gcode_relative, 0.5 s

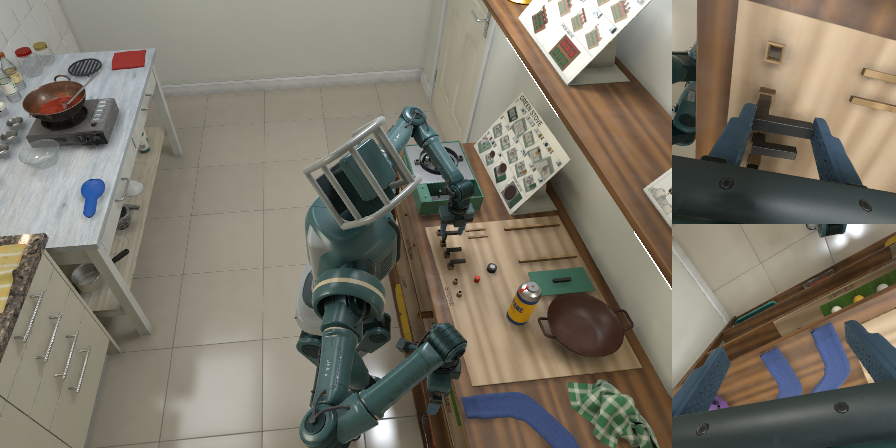R 271 -366 297, 0 0 -100, 0 100 0, 110. L 344 303 78, 0 0 -100, 96 26 0, 52. Base. Camera 139 -852 1390, -12 65 -75, 99 16 -1

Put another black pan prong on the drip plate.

T2 G91 G1 X-7.9 Y56.0 Z50.6 A-0.4 B-0.6 C-12.1 S44.3
